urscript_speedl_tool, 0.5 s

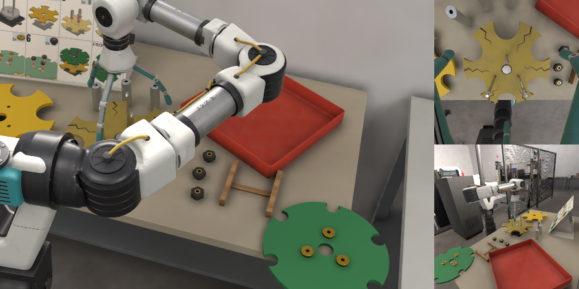R -179 982 1148, 0 100 -1, 70 0 -71, 175, tips 0 -124 183, 107 62 182, -108 62 182. Base. Camera 1140, 5 68 73, 100 -7 0

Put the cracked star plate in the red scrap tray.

speedl(in_tool([-0.001, 0.000, 0.133, 0.00, 0.00, 0.00]), a=5)
rq_move(0)
set_thumb([0.000, 0.002, 0.001])
set_index([-0.004, -0.002, 0.000])
set_middle([0.003, -0.002, 0.001])
set_base([0.000, 0.000, 0.000])
